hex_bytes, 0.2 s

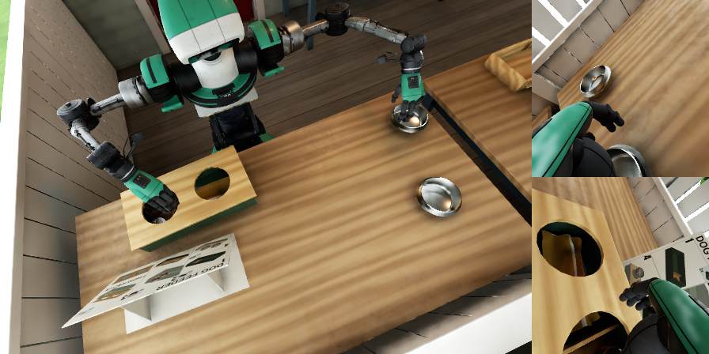R -422 778 312, -9 99 -9, 90 4 -44, 91, tips 15 -6 124, 21 99 125, 4 100 126, -12 100 121, -27 96 106. L 415 821 646, -1 100 0, -11 0 99, 77, tips 15 0 124, 24 -93 125, 6 -93 125, -10 -40 66, -21 -39 60. Base. Camera 1733, -9 90 43, 100 10 0

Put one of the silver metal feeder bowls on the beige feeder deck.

79A7BA7DC81387A9970D78008008008008008008008008008008008008008008005CF872850800800800315800800800800800800800800800800800800800800800800800800
